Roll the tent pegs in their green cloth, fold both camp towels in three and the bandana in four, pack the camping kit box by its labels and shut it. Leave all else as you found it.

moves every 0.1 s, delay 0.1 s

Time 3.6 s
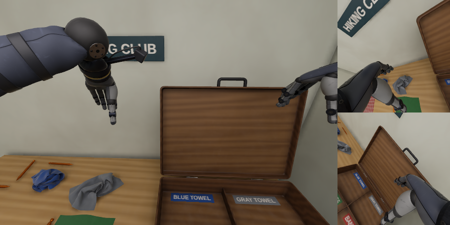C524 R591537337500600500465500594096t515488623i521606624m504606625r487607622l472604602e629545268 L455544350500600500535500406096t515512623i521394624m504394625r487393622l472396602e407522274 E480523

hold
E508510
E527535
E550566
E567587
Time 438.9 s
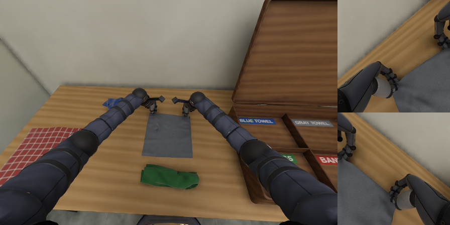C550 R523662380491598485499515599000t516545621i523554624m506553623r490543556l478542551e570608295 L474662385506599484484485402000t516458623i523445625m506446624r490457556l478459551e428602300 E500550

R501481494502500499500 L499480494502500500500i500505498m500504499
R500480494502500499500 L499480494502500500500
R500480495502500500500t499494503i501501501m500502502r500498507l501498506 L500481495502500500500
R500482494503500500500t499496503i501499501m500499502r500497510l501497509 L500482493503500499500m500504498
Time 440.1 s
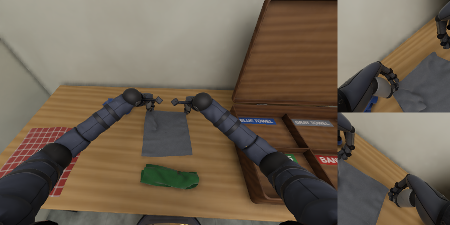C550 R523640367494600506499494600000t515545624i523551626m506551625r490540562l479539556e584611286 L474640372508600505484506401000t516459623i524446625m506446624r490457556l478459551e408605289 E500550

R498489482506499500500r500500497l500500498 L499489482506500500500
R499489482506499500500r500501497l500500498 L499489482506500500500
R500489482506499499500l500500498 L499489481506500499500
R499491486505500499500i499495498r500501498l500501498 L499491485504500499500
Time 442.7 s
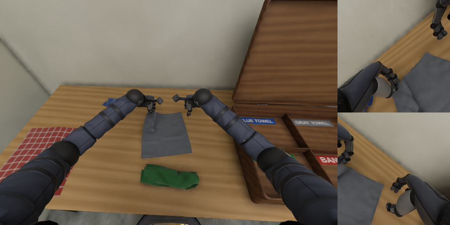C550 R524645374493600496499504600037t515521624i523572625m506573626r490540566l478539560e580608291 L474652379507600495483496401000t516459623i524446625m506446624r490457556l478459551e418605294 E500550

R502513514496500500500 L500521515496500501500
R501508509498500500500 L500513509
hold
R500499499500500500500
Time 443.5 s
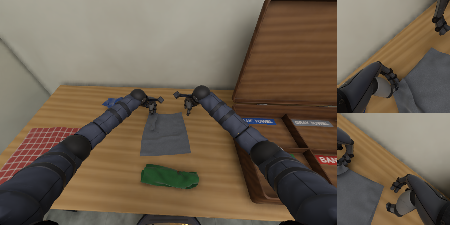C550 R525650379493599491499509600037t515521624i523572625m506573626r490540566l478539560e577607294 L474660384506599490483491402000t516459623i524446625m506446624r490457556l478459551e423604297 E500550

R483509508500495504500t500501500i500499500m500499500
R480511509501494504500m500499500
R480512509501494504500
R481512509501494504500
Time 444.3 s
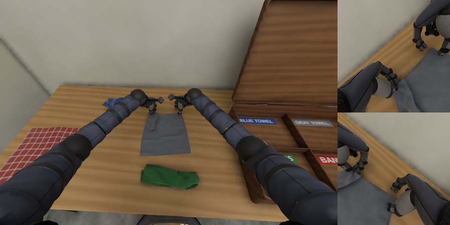C550 R511658385484598490484507598035t515522624i523571625m506571625r490540566l478539560e566607297 L474660384506599490483492402000t516459623i524446625m506446624r490457556l478459551e423604297 E500550

R500511499
R500510499
R501510499
R500506499
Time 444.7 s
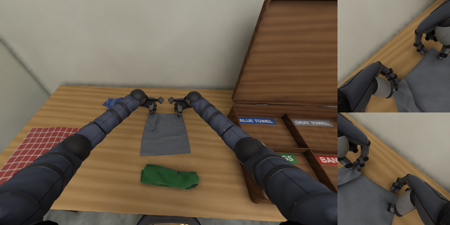C550 R511663384484598490484507598035t515522624i523571625m506571625r490540566l478539560e565608296 L474660384506599490483492402000t516459623i524446625m506446624r490457556l478459551e423604297 E500550

hold
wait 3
R501502500
hold
hold
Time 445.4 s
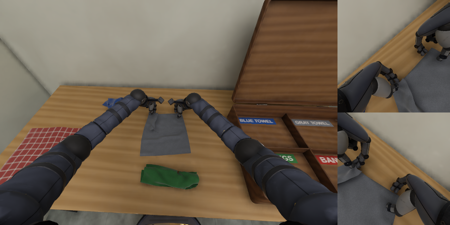C550 R511664385484598491484507598034t515522624i523571625m506571625r490540566l478539560e565608297 L474660384506599490483492402000t516459623i524446625m506446624r490457556l478459551e423604297 E500550

Rt500504500i500497500m500497500
Rt500505500i500496500m500496500
Rt500505500
R500501498t500504500i500496500m500496500
R500501498i501500500m500500501
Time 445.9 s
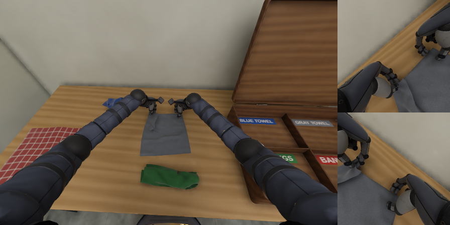C550 R512664384484598490484507598026t515527624i523568625m506567625r490540566l478539560e565608296 L474660384506599490483492402000t516459623i524446625m506446624r490457556l478459551e423604297 E500550

Rt500508498i500497499m500497499r500500498l501500499
Rt501515495i499493498m500494498r500500497l501500497
Rt501515495i499492498m500493497r500500497
Rm500495499r500500497l501500497
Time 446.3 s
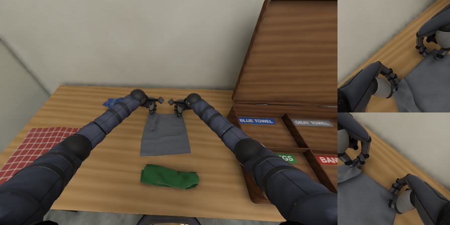C550 R512665384484598490484507598008t516539621i523562624m506562623r490540564l479539558e565608296 L474660384506599490483492402000t516459623i524446625m506446624r490457556l478459551e423604297 E500550

Rt500502500i500498500r500500497
Rt499494503i500502502m500502502r500500497l500500498
Rt499492504i501503502r500500497l500500498
R500498501r500501498l500501498
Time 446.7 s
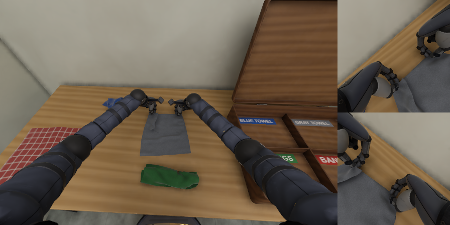C550 R512665384484598490484507598005t516540622i523560624m506560624r490540560l479539555e565608296 L474660384506599490483492402000t516459623i524446625m506446624r490457556l478459551e423604297 E500550

Rt500498501i500499500m500500501l500501499
Rt500493501i500503500m500503501r500500503l500499504
Rm500503501
Rl501498503
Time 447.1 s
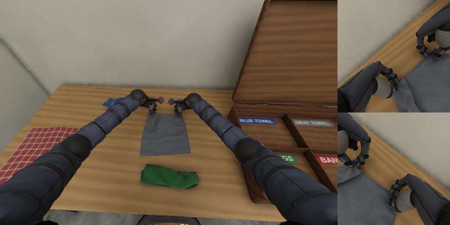C550 R512664384484598490484507598014t515533624i523562625m506563625r490540561l479539556e565608296 L474660384506599490483492402000t516459623i524446625m506446624r490457556l478459551e423604297 E500550

R500500499t500503500i500497500m500496500r500500504l500500503
hold
Ri500496500
Rt500503499i500499500
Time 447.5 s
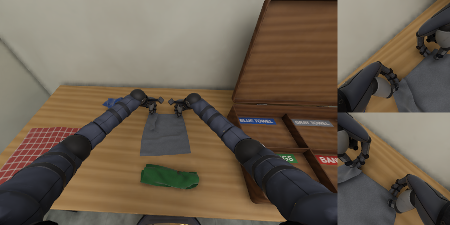C550 R511664384484598490484507598012t516534624i523561625m506560625r490540565l478539559e565608296 L474660384506599490483492402000t516459623i524446625m506446624r490457556l478459551e423604297 E500550

R500500499t500509497i500497499m500496498r500500499l501501498
Rt499500500i500499500m500499500r500500501l501500500
Rt500502500i500499500m500498500r499500500
Rt501506498i499496499m499496499r500501498l500500498
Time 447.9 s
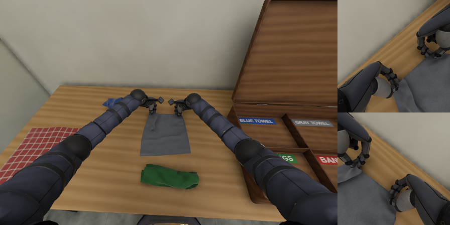C550 R511664384484598490484507598006t515538623i523559625m506558625r490540566l479539559e565608296 L474660384506599490483492402000t516459623i524446625m506446624r490457556l478459551e423604297 E500550

Rt502513495i499493498m499493497r500500497
Rt501509497i499495499m500495498r500500497
Rt500502500i500499500m500499500r500500497l501500498
R500500500t500499501r500500497l501501498
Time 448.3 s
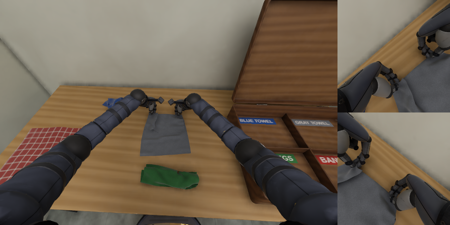C550 R512664384484598490484507598000t516545621i523555624m506553623r490540561l479539556e565608296 L474660384506599490483492402000t516459623i524446625m506446624r490457556l478459551e423604297 E500550

Rt500498501m500501501r500500497l501501498
R500500500t499497501i500501500r500501497l500500498
Rt499496502m500501501r500501499l500501498
Rt499496502m500501501l499500500
Rt500498501r500500502l500500502
Rt501505498i500497500m500498499
Rt501512495i499494498m500494497r499501500l501500500
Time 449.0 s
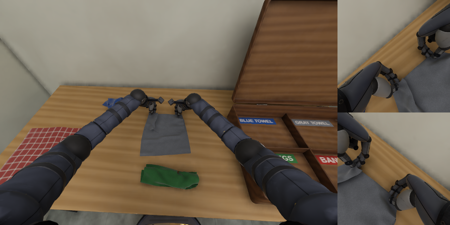C550 R512664384484598490484507598001t515540624i523556624m506555625r490541560l478540555e565608296 L474660384506599490483492402000t516459623i524446625m506446624r490457556l478459551e423604297 E500550

Rt501513495i499493498m500494497r499501498l500501498
Rr500501497
Rl500501498
Rm500496498r500501498l500501498
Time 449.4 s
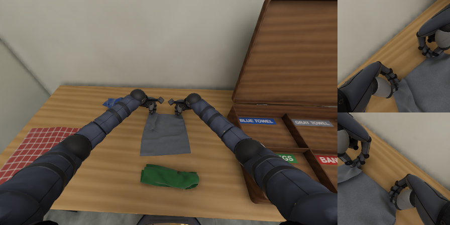C550 R512664384484598490484507598000t516545622i523554624m506552623r490542558l478541553e565608296 L474660384506599490483492402000t516459623i524446625m506446624r490457556l478459551e423604297 E500550

hold
Rr500501498
hold
R503497499500501499500 L500499499
R506493498500503498500 L500498499
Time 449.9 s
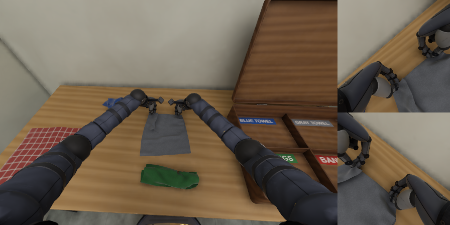C550 R512664384485598490485507599000t516545622i523554624m507552623r490543556l478542551e565608296 L474660384506599490483492402000t516459623i524446625m506446624r490457556l478459551e423604297 E500550

R508491497500503498500 L500497499
R508492498500503498500t501509496 L500496499
R507492498500503498500t499495503i501501501m500501502r500498507l501497506 L500496499
R507491498501503498500t499497503i501498501m500498502r500497510l501497508 L500497499
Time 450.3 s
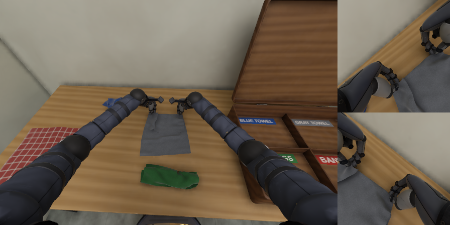C550 R515660383487599491490508599000t516544622i523554625m507552624r490542557l478541553e568608295 L474658383506599490483492402000t516459623i524446625m506446624r490457556l478459551e422604297 E500550

R508491497500503497500t499499502m500497501 L500496499
R509491496500503498500t499503500i500495500m500495500 L500495498e496496502
R510491495500503498500t500505500i500495500m500495500l500500501 L500494498e495496501
R510492494500503498500i499494499 L500494498
